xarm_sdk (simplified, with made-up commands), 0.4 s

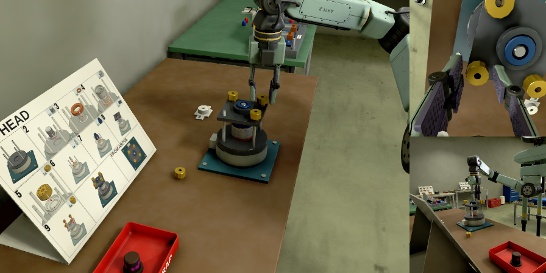R 604 -184 184, 0 0 -100, 97 25 0, 36. Base. Camera 451 714 643, 28 -79 -55, -95 -32 -1
arm.set_servo_cartesian([603.7, -184.4, 183.8, 179.9, 0.1, 104.8])
arm.set_gripper_position(257)
base.move(0.0, 0.0, 0.0)

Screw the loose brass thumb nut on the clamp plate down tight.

arm.set_servo_cartesian([603.7, -184.4, 183.4, 179.9, 0.1, 155.5])
base.move(-0.1, 0.0, 0.0)
